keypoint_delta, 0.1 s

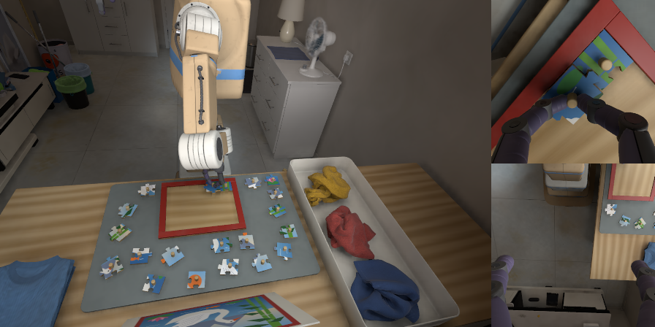R -390 189 858, 0 100 0, 19 0 -98, 126, tips 0 -74 146, 0 74 147. L -56 755 684, 0 100 0, 83 0 -56, 6, tips 0 11 145, 0 -12 146. Base. Camera 805, 7 68 73, 100 -10 0

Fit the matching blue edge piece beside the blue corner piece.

R500500500500500500500500500 L500500500494501503505501496t500492497i500513495 B500500500
